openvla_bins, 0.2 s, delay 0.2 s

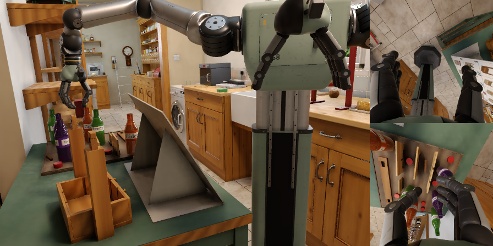R -416 -74 1045, 1 98 18, -75 13 -65, 30, tips 0 -29 145, 23 19 147, 0 19 147, -23 19 147. L 213 -79 513, 5 97 23, -97 -1 23, 126, tips 0 76 145, 23 -74 147, 0 -74 147, -23 -74 147. Base. Camera 1227, -5 -97 -23

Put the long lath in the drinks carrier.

120 159 148 128 142 132 32 128 132 129 128 128 129 128 128 129 128 128 129 128 128 128 128 128 128 255 128 128 128 128 128 128 128 128 128 128 128 128 128 128 128
